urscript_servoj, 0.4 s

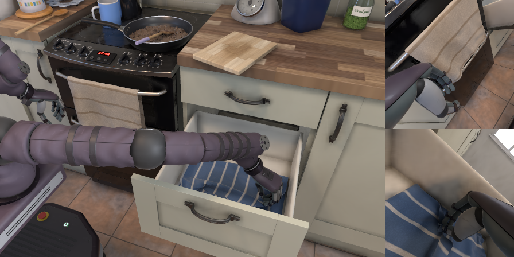R joints 78 67 50 49 75 -48 -104, 434 -826 507, -1 -3 -100, 3 -100 3, 0, tips 15 35 140, 21 47 142, 5 41 140, -13 42 136, -28 45 121. L joints -28 32 2 137 49 -27 -50, 416 24 645, 0 0 -100, -93 37 0, 25, tips 15 -22 140, 21 -61 141, 4 -62 141, -13 -62 136, -27 -65 120. Torso joints 328. Camera -300 -817 1391, 72 26 -64, 34 -94 0
servoj([1.3597, 1.1752, 0.8679, 0.8604, 1.3158, -0.8366, -1.8156]) # right
rq_move(255) # right
set_thumb([0.015, 0.035, 0.140]) # right
set_index([0.021, 0.047, 0.142]) # right
set_middle([0.005, 0.041, 0.140]) # right
set_ring([-0.013, 0.042, 0.136]) # right
set_little([-0.028, 0.045, 0.121]) # right
servoj([-0.4832, 0.5557, 0.0265, 2.3955, 0.8513, -0.4651, -0.8724]) # left
rq_move(200) # left
set_thumb([0.015, -0.022, 0.140]) # left
set_index([0.021, -0.061, 0.141]) # left
set_middle([0.004, -0.062, 0.141]) # left
set_ring([-0.013, -0.062, 0.136]) # left
set_little([-0.027, -0.065, 0.120]) # left
set_torso([0.328])

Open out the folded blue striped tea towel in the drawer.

servoj([1.3457, 1.1283, 0.8220, 0.9274, 1.2447, -0.8756, -1.6897]) # right
set_thumb([0.019, 0.069, 0.124]) # right
set_index([0.018, 0.026, 0.131]) # right
set_middle([0.005, 0.033, 0.135]) # right
rq_move(199) # left
set_index([0.021, -0.062, 0.141]) # left
set_little([-0.027, -0.065, 0.121]) # left
